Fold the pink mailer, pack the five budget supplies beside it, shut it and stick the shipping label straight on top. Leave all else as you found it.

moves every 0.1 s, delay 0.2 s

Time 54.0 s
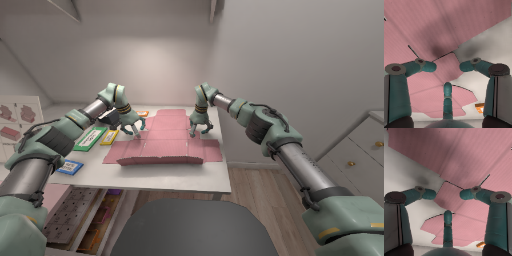C542 R505623379488599500401488498050t500467634i529516633m471516633e554562322 L425623377512599500401512497049t500533633i528484633m472484633e396571310

R500503497 L501503498
R498507497500500501500 L501507498
R498511496 L501511498
R499512497 L501512498
R500510497 L501509498
R501508498 L501506499
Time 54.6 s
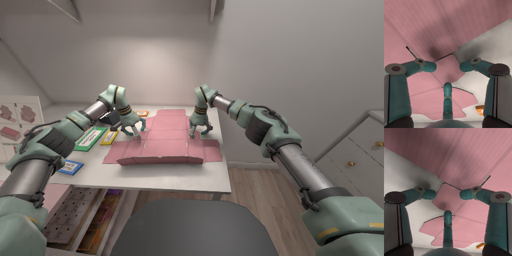C542 R504625379488599500401488498050t500467634i529516633m471516633e554564322 L425625377512599500401512498049t500533633i528484633m472484633e396572310

R499504498 L502503499
R497502498 L504501499
R493502498t500500501 L507501498
R491502498 L510500499
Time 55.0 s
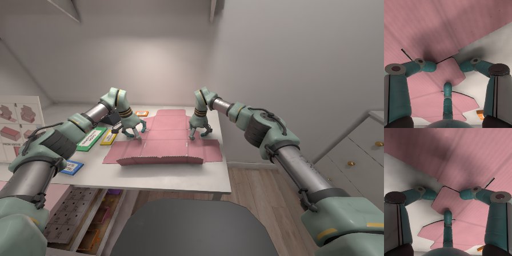C542 R504628379488599500401488498049t500468633i529516633m471516633e553566322 L425628377512599500401512497049t500532633i528484633m472484633e396574310

R490501498 L511500499t500500501
R490501498 L512500499
R490501497500499501500 L512501499t500496500
Rt500506500 Lt500494500
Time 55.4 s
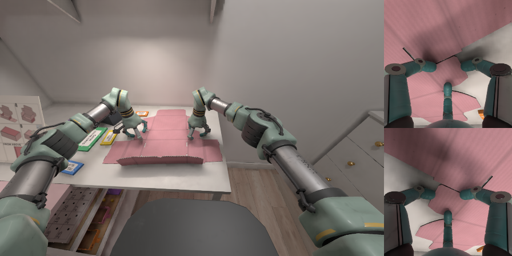C542 R502628379488599500401488498051t500465633i529516633m471516633e551565322 L427628377511599501401511497051t500536633i528484633m472484633e397574311

R493502497t500508500 L509502498t500491499
Rt500510499 Lt500489499
Rt500512498 Lt500488498
Rt500513497 Lt500487497
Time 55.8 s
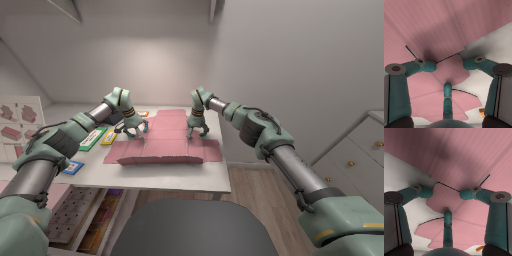C542 R501628380489599500401489498054t500461635i529516633m471516633e549565322 L428628378510599501401510497053t500540635i528484633m472484633e397574311

Rt500514497 Lt500485497
Rt500514497 Lt500484496
Rt500515496 Lt500484496
Rt500516497 Lt500483495
R493502497t500516497 L510502498t500483495
R493500497t500517497 L511501498t500482495
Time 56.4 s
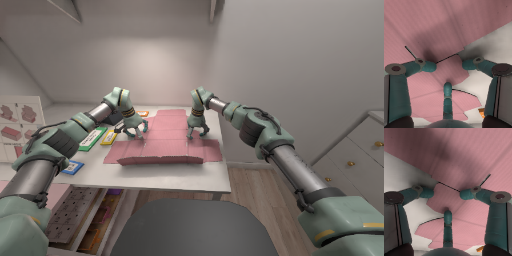C542 R502628380490599501401490498053t500462635i529516633m471516633e549565322 L427628378510599501401510497052t500538635i528484633m472484633e397574311

R493498497 L511498498t500482494
R493496497500499504500 L512496498500501496500t500481494
R493494496500499505500 L512493498500501495500t500481493
R492491495500499505500 L512490498500501494500t500480493
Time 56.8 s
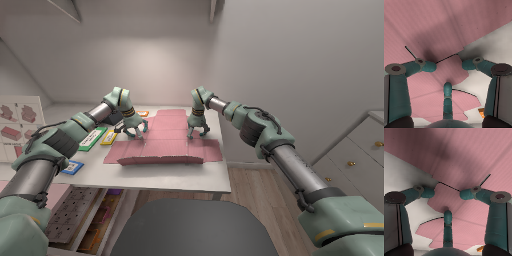C542 R502627380490599500401490499052t500463637i529516633m471516633e549564322 L427627378510599501401510497052t500537636i528484633m472484633e397573311

R491488494499498505500 L512487497t500480492
R489485495 L513484497
R487483495t500519493 L515483497
R484482495 L517483498
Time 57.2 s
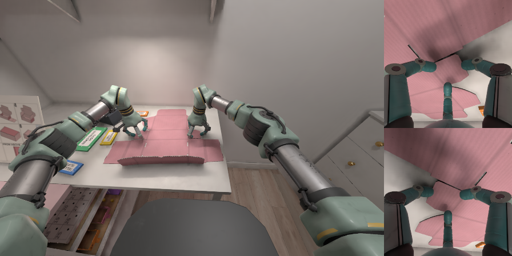C542 R502624379486599500401486498054t500461639i529516633m471516633e552563322 L428624377514599501401514496051t500536637i528484633m472484633e396572310

R484485494 L518486499
R486490494
hold
Rt500521492 Lt500482494
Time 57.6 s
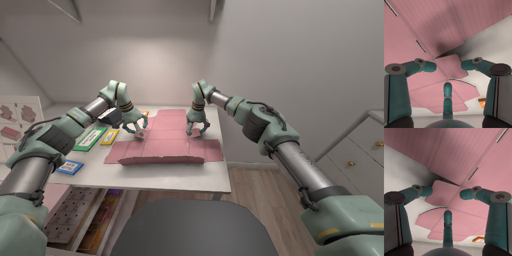C542 R500619380486599500401486498055t500459640i529516633m471516633e551560323 L430619378513599502401513496050t500535635i528484633m472484633e397569312

Lt500484495
hold
Rt500519493 Lt500487498
Rt500518494
